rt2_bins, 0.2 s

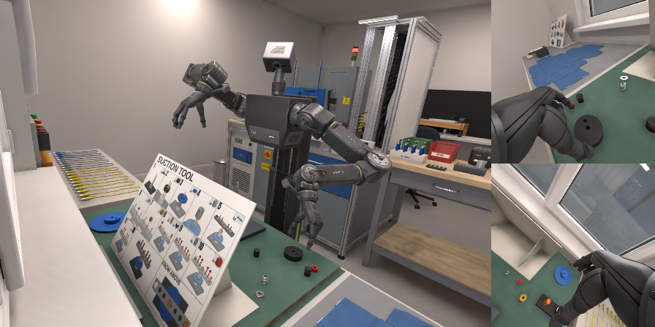R 539 49 1150, 0 0 -100, 100 0 0, 81, tips 13 -10 103, 18 89 104, 3 89 105, -11 90 102, -24 88 86. L 406 449 866, 39 -10 -91, -23 -97 0, 48, tips 13 2 104, 13 -81 105, 5 -37 62, -8 -34 55, -18 -33 50. Base. Camera 1001 812 1273, -67 -70 -27, -74 67 8

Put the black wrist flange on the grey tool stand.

0 128 128 128 128 128 128 0 128 128 128 128 128 128 128 128 128 128 128 128 128 128 128 134 127 115 128 128 128 103 128 128 128 128 128 128 128 128 128 128 128 128 128 128 128 128 128 128
